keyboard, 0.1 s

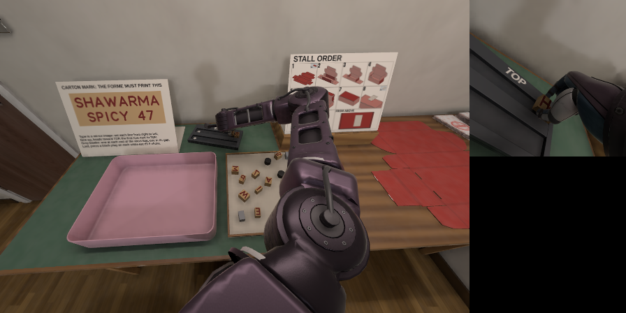R -16 478 580, 5 98 21, 21 -22 95, 13, tips 13 21 104, 12 56 105, 5 37 53, -8 36 47, -18 34 43. Base. Head -49 49. Camera 524, 0 75 66, 100 0 0

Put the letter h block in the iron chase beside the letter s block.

> f2 s1 x13
